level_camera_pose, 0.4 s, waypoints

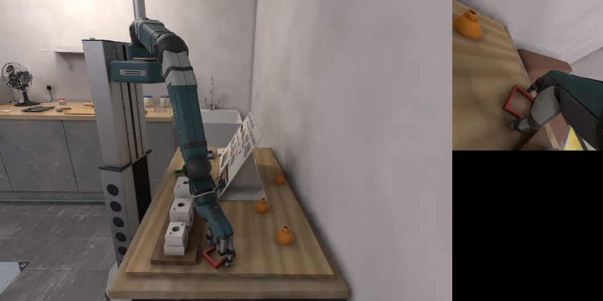R -10 495 513, -6 100 -4, 56 0 -83, 49, tips 15 3 124, 15 91 125, 6 44 74. Base. Camera 528, 1 36 93, 100 -2 0
R498624378494600496556500417049t500500500i500500500m500500500 B500500500

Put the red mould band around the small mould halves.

R498624378494600496556500417042t500505500i500495500m500500499
